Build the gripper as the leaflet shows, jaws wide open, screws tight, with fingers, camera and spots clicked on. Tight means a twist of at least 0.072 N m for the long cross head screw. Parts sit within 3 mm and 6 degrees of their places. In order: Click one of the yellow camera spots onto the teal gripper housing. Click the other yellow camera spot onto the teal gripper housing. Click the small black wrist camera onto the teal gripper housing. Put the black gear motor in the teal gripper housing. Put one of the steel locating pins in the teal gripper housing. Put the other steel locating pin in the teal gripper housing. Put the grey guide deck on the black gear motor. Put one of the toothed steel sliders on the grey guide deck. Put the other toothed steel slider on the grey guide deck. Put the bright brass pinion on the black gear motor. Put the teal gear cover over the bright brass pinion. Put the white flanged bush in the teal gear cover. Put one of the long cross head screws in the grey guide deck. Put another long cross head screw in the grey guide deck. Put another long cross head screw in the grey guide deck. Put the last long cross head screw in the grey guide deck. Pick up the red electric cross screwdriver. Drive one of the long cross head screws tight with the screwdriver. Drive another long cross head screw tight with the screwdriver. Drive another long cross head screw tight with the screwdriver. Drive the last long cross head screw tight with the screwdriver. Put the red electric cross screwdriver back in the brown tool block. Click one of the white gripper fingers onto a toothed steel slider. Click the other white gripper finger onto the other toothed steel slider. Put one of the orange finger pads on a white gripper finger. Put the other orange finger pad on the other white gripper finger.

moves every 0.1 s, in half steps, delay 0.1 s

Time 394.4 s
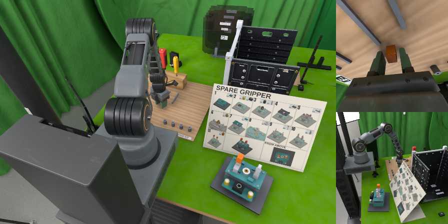C545 R473709472500600499567500426032e469584433

hold
hold
hold
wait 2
R500484500
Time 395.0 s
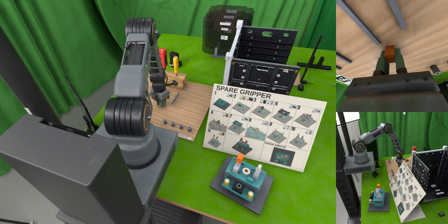C545 R473709472500600499567500426018e469584433

R502462499
R507432494
R512414482
R526410464500498500500
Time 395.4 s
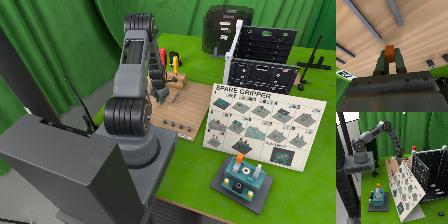C545 R474701472500600500567500426018e469578430

R537420447
R549440429500496500500
R557458419
R562472413498494501500
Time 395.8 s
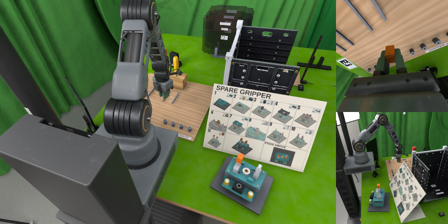C545 R481685462500600500569501427018e473562419

R563480411498494499500
R565482408499494498500
R565482408
R565482410498496501500
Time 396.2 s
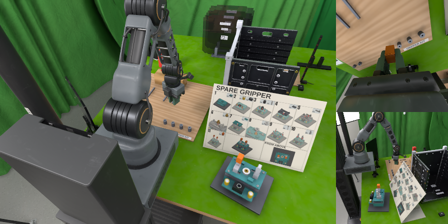C545 R494679443500600500571500430018e480554408

R565484410498494499500
R565482410498494499500
R565482408499494498500
R565482408
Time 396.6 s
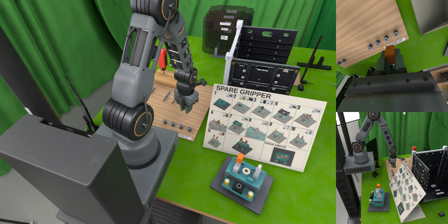C545 R507676424500600500574500432018e487548396

R565484408498496501500
R565482410498494501500
R565482410498494499500
R565482408498494499500
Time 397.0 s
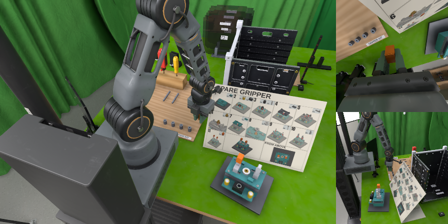C545 R521672406499600501576501435018e492545384

R565482408
R565482410498496499500
R565482408498494499500
R566482408500494500500
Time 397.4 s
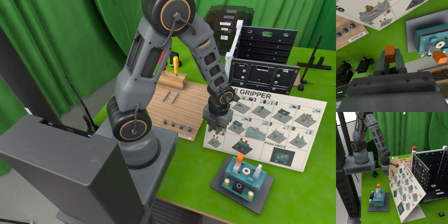C545 R534668387500600501578501437018e495544373

R566482408500494500500
R567484410
R565484410498496499500
R565488408498494499500
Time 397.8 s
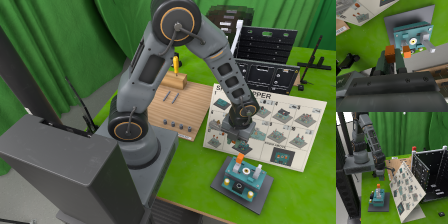C545 R546664370499600501580501441018e499545364

R563496411498494501500
R553516426498496501500
R539532446
R523530471
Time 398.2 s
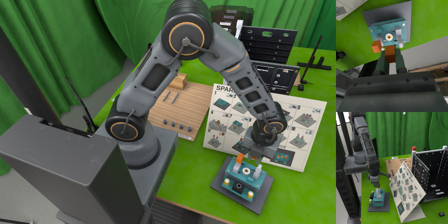C545 R560663351499600501582501443018e505549356

R510518489
R502508499
R500504500500498500500
hold
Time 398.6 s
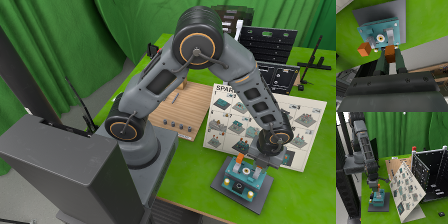C545 R562668347500600500583500444018e509552354

R500500500500500500500
hold
hold
R500502500
R500506500
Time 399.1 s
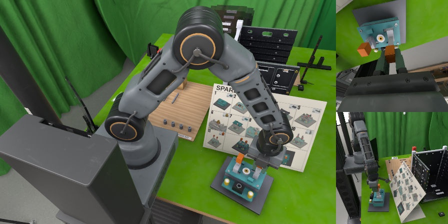C545 R562668347500600500583500444018e509552354

R500512500
R502520499
R500526500
R500528500
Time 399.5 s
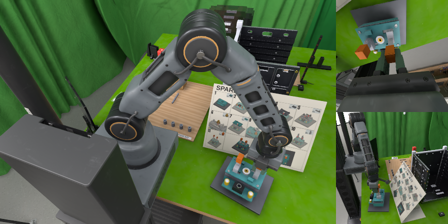C545 R563671347499600500583501444018e511554354

R500524500
R500518500
R500510500
hold
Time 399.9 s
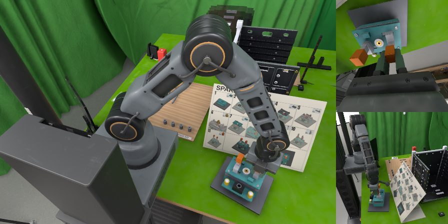C545 R563676347499600500583501444018e514556353

hold
R501502502500500500510
R501502502500500500505
hold
hold
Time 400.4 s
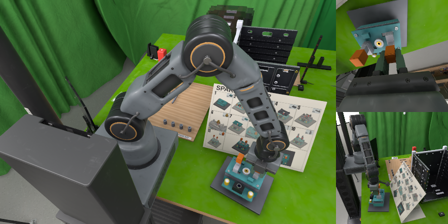C545 R563676347500600500583500444019e514557353

R500488500
R498464501
R494440500
R488420501
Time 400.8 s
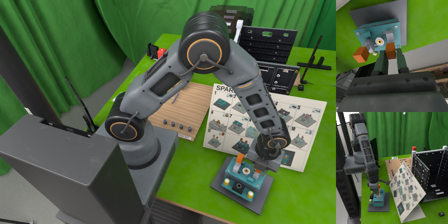C545 R562671347500600500583500444023e512555354

R484410502500500500540
R480408503500500500540
R482422503501500502540
R488440501501500502540
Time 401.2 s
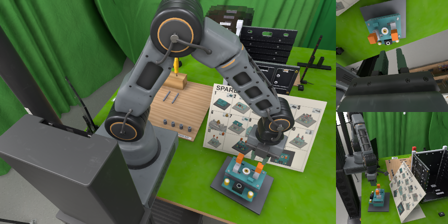C545 R559655347500600500583500444023e499545355

R492462500501500502540
R496482501500500500540
R500496500500500500540
R502500499500500500538
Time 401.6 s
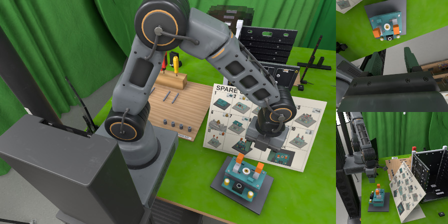C545 R557646348500600500583500444060e493542356

hold
hold
hold
hold
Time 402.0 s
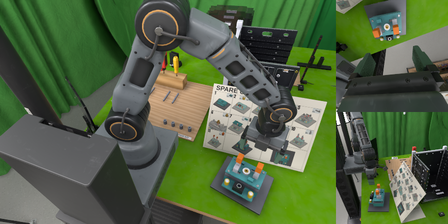C545 R558646347500600500583500444094e493542356

hold
hold
hold
hold
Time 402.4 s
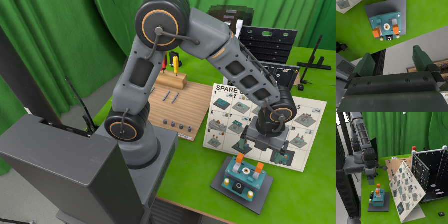C545 R558646347500600500583500444094e493542356

hold
hold
hold
hold
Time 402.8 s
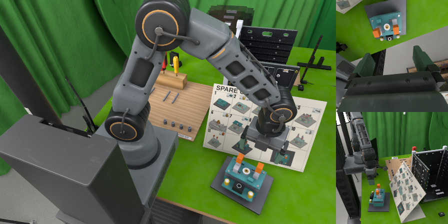C545 R558646347500600500583500444094e493542356

done
